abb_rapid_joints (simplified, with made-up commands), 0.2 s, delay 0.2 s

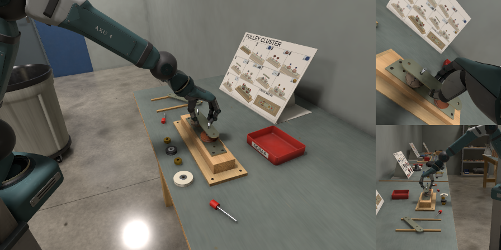R joints 59 21 108 14 2, 366 -482 104, 2 1 -100, 49 -87 0, 28, tips 15 26 124, 21 69 125, 5 69 125. Torso joints 580. Base. Camera -323 -593 505, 84 20 -51, 19 -98 -7
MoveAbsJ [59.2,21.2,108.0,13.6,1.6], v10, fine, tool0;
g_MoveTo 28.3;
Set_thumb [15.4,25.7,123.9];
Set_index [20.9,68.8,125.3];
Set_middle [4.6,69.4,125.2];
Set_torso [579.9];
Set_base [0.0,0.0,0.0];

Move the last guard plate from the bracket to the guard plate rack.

MoveAbsJ [59.2,20.8,107.7,14.3,1.6], v20, fine, tool0;
g_MoveTo 13.8;
Set_thumb [17.4,47.6,117.1];
Set_index [20.3,52.0,120.4];
Set_middle [4.8,60.6,122.4];
